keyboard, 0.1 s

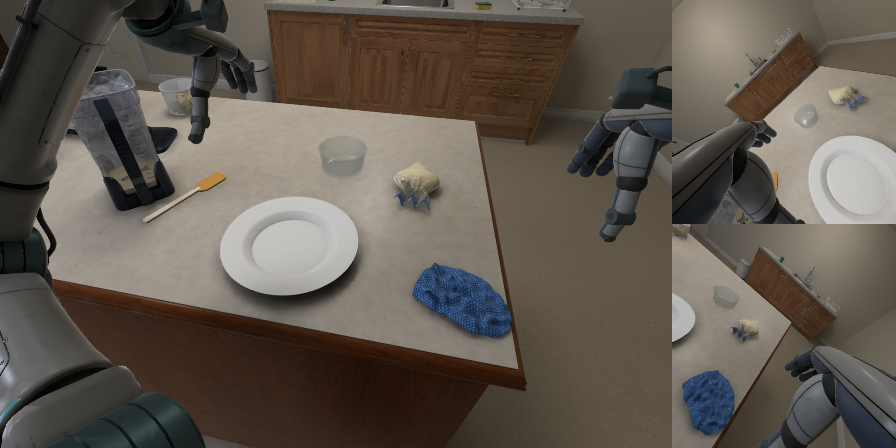R 288 237 309, 0 100 0, 22 0 98, 93, tips 15 -10 122, 21 103 119, 4 105 123, -13 105 119, -28 101 98. L -152 216 464, -2 100 1, -26 1 -97, 93, tips 15 31 111, 21 -120 107, 4 -122 111, -13 -124 108, -30 -119 83. Camera 1419, 0 68 74, 100 0 0

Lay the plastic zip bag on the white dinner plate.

L> d17 f10 w11 i1 e3 j1 thumb 0 2 0 index 0 4 4 middle 0 2 2 ring 0 3 2 little 1 3 3
